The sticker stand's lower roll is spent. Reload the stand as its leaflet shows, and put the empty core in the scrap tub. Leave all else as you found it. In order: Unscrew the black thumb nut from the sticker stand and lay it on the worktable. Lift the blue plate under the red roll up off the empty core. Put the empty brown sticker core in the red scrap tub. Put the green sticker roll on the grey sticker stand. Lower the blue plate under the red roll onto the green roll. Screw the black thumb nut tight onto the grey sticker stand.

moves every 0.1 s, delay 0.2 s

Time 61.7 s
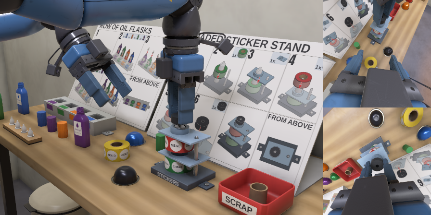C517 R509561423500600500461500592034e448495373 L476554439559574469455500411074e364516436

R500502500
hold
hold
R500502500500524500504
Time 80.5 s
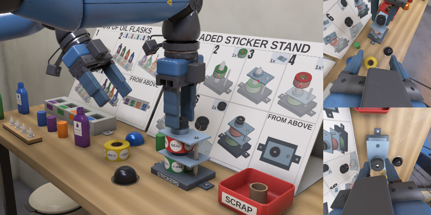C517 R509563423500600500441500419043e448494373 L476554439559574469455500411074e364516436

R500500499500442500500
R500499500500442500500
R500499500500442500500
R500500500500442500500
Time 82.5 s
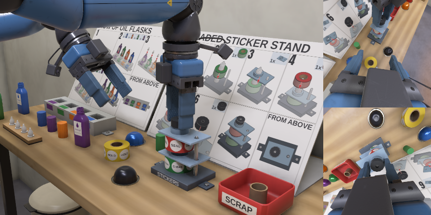C517 R509563423500600500460500592035e448494373 L476554439559574469455500411074e364516436

R500500500500504500494
R500500500500525500500
R500500500500547500500
R500500500500556500500
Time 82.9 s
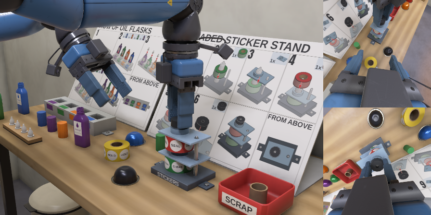C517 R509563423500600500467500594034e448494373 L476554439559574469455500411074e364516436

R500500500500557500500
R499499500500558500500
R499499500500558500500
R499499500500558500500
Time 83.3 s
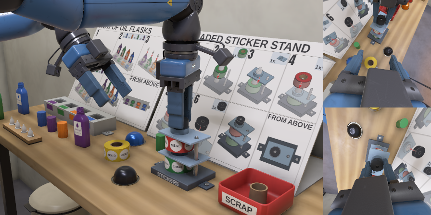C517 R509563423500600500539500592034e448494373 L476554439559574469455500411074e364516436

R500499500500558500500
R500500501500558500500
R500500501500558500500
R500500501501558500500
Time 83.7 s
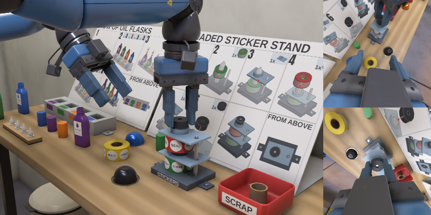C517 R509563423500600500598500517034e448495373 L476554439559574469455500411074e364516436

R500499501501558500500
R500499501500558500500
R500499501500558500500
R500499501501558500500
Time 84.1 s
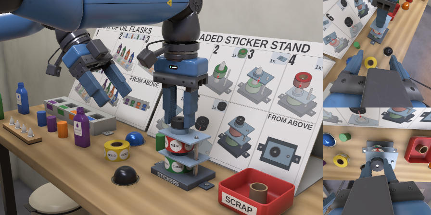C517 R509563423500600500576500435034e448495373 L476554439559574469455500411074e364516436

R500499501501558500500
R500499500500558500500
R500499500500558500500
R500499500501558500500
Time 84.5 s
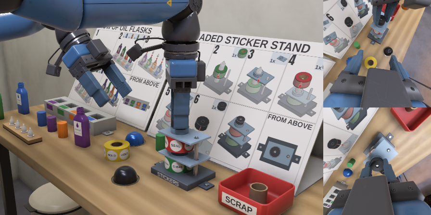C517 R509563423500600500497500400034e448495373 L476554439559574469455500411074e364516436

R500499500501558500500
R500499500500558500500
R500499500500558500500
R500499500500558500500
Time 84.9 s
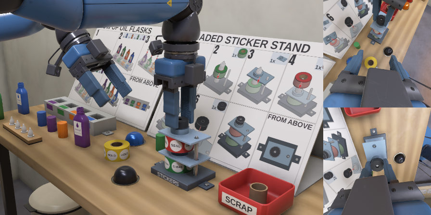C517 R509563423500600500428500430034e448495373 L476554439559574469455500411074e364516436

R500499500500558500500
R500500500500558500500
R500500500500554500514
R500500500500533500509
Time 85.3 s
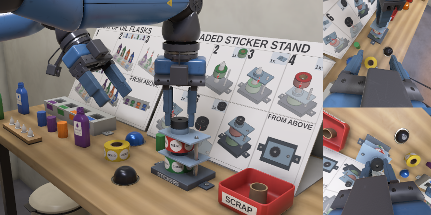C517 R509563423500600500403500523034e448494373 L476554439559574469455500411074e364516436

R500499500500512500500
hold
hold
hold
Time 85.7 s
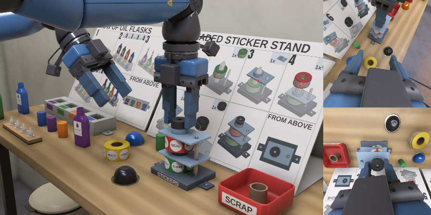C517 R509563423500600500420500560043e448494373 L476554439559574469455500411074e364516436

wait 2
R499500500500478500500
R499500500500456500500
R499500500500449500500
R499500499500449500500
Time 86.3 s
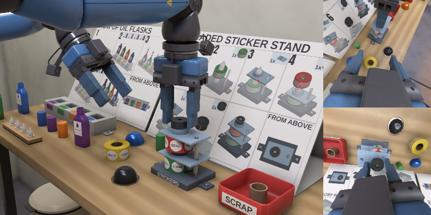C517 R509563423500600500408500540043e448494373 L476554439559574469455500411074e364516436

R500500499500449500500
R500500500500449500500
R500499500500448500500
R500499500500448500500
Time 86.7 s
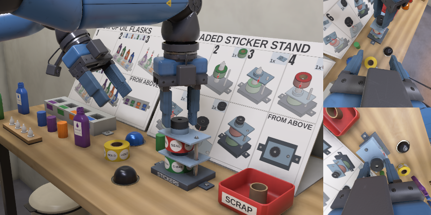C517 R509563423500600500407500464043e447495373 L476554439559574469455500411074e364516436

R500500500500449500500
R500500500500449500500
R500500500500449500500
R500499500500449500500
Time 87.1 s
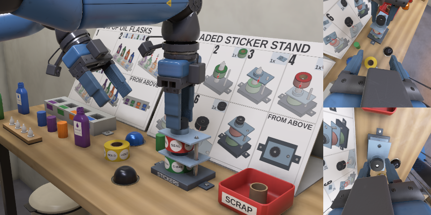C517 R509563423500600500460500408043e448495373 L476554439559574469455500411074e364516436

R500499500500449500500
R500500500500449500500
R500500500500448499500
R500500500500452499500
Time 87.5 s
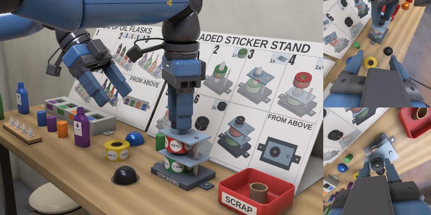C517 R509563423500600500527500404043e448495373 L476554439559574469455500411074e364516436

R499500499500471500500
R499499500500490500500
hold
R500500500499500500484
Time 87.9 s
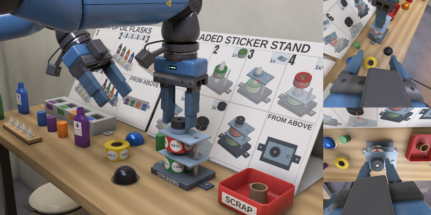C517 R509563423500600501580500440043e447495372 L476554439559574469455500411074e364516436

hold
hold
hold
hold
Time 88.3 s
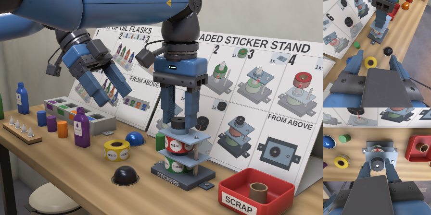C517 R509563423500600500580500441035e448495373 L476554439559574469455500411074e364516436

hold
R499500500501504500500
R499500500501523500490
R499500500500544500500
R499500500500552500500
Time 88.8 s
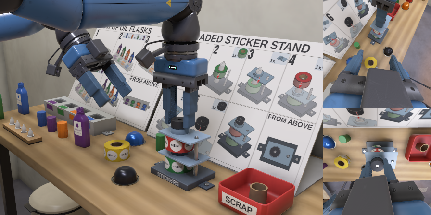C517 R509563423500600500580500440034e447495373 L476554439559574469455500411074e364516436

R499500500501554500500
R499500500501554500500
R499500500501554500500
R499500500501554500500
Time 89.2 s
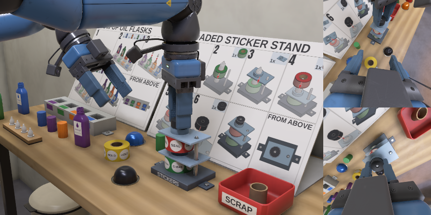C517 R509563423501600500517500402034e447495373 L476554439559574469455500411074e364516436

R499500500501553500500
R499499500501545500500
R499499500501537500500
R499499500501533500500
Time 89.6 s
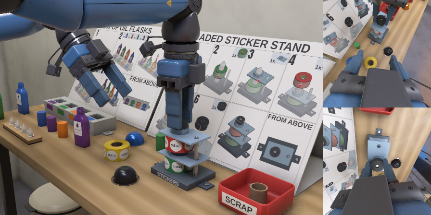C517 R509563423500600500440500420034e448495373 L476554439559574469455500411074e364516436

R499499500501532500500
R499499500501532500500
R499499500501531500500
R500499499500520500500
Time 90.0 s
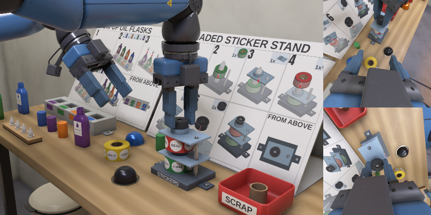C517 R509563423500600500408500461034e448495373 L476554439559574469455500411074e364516436

R500499499500508500500
hold
hold
R499499499500501500517
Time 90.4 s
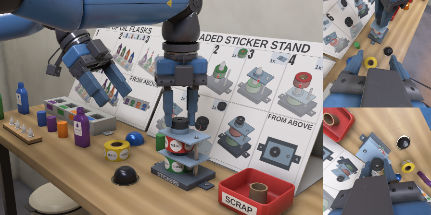C517 R509563423500600501401500488035e447495373 L476554439559574469455500411074e364516436

hold
hold
hold
R500500500
hold
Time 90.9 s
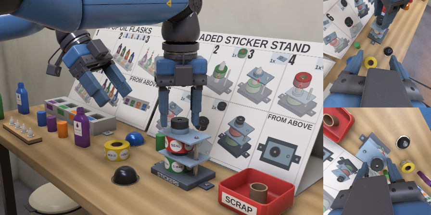C517 R509563423500600501401500488052e447495372 L476554439559574469455500411074e364516436

R500495500
R499488500
R496486497502500498504
R489489491504500494500
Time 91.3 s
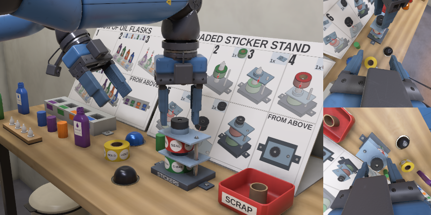C517 R509561423500600501401500489052e447495372 L476554439559574469455500411074e364516436

R481491484507500491510
R474492479509500489500
R471492476511500487505
R471492476511500487500
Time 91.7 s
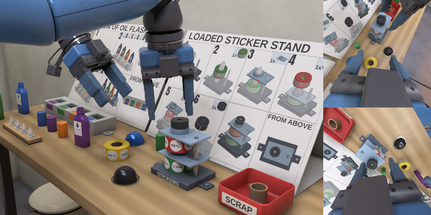C517 R503557418510599509401511489062e438504365 L476554439559574469455499411074e364516436

R474492478510500488503
R480494484508500491500
R488496491505500494500
R495499496
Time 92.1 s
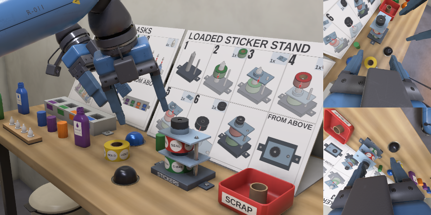C517 R491553408529593523405531493070e416514347 L476554439559574469455500411074e364516436

hold
hold
hold
hold
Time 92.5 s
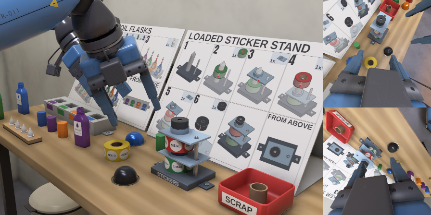C517 R489552407532591526406535494070e410516342 L476554439559574469455500411074e364516436

hold
hold
hold
hold
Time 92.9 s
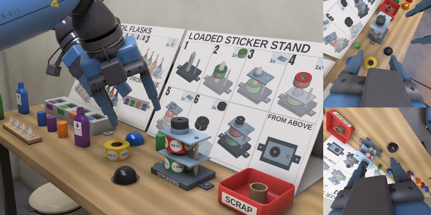C517 R489552407532591526406535494070e410516342 L476554439559574469455500411074e364516436

hold
hold
hold
hold
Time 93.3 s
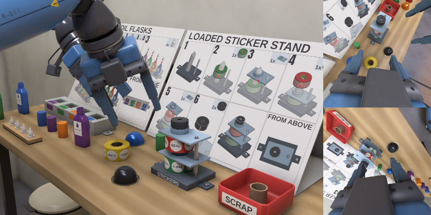C517 R489553407532591526406535494070e410516342 L476554439559574469455500411074e364516436

hold
hold
hold
hold
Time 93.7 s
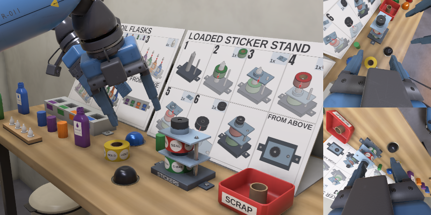C517 R489552407532591526406535494070e410516342 L476554439559574469455500411074e364516436

done
